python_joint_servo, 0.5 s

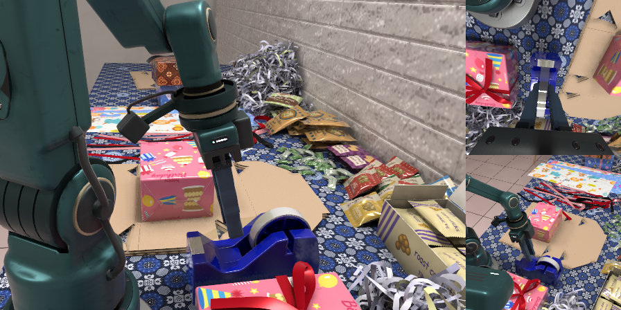R joints -11 -10 144 -17 40 67, 190 -48 100, 16 -16 -97, 69 72 0, 18. Camera -147 -245 356, 79 47 -39, 53 -85 5
arm.servo_j([-0.188, -0.180, 2.505, -0.294, 0.706, 1.162])
arm.gripper.move(0.018)

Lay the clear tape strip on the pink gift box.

arm.servo_j([-0.220, -0.287, 2.358, -0.237, 0.958, 1.105])
arm.gripper.move(0.012)
